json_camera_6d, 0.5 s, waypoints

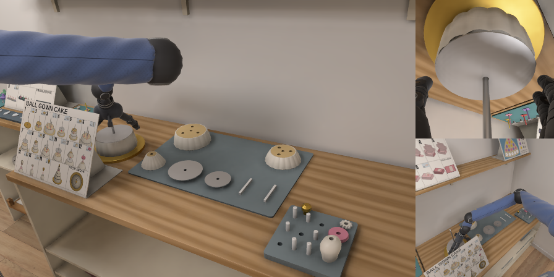R -397 -38 1578, -6 53 84, -98 13 -15, 152, tips 0 -97 173, 15 96 175, -15 95 176. Base. Camera 788, -10 -87 -49
{"arm": {"position": [-0.397, -0.038, 1.578], "rotation": [0.194, 0.836, -0.513, -0.979, 0.134, -0.151], "gripper": 0.152, "thumb": [0.000, -0.097, 0.173], "index": [0.015, 0.096, 0.175], "middle": [-0.015, 0.095, 0.176]}, "base": [0.000, 0.000, 0.000]}

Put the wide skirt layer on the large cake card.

{"arm": {"position": [-0.399, -0.045, 1.574], "rotation": [0.196, 0.834, -0.516, -0.979, 0.140, -0.147], "gripper": 0.152, "thumb": [0.000, -0.098, 0.173], "index": [0.015, 0.096, 0.175], "middle": [-0.015, 0.096, 0.175]}, "base": [0.000, 0.000, 0.000]}
